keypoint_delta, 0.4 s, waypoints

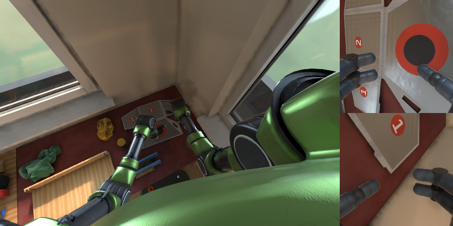R 72 912 494, 13 76 63, 3 -64 77, 44, tips 0 -31 129, 12 30 130, -12 30 131. L -98 902 362, 2 84 54, 29 51 -81, 56, tips 0 38 137, 12 -37 138, -12 -33 132. Base. Camera 967, 0 89 46, 100 0 0

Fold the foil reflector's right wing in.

R500500500500503497500497504t500500500i500501500m500501500 L515509500495494508515509487t500492493i500508492m500508498 B500500500
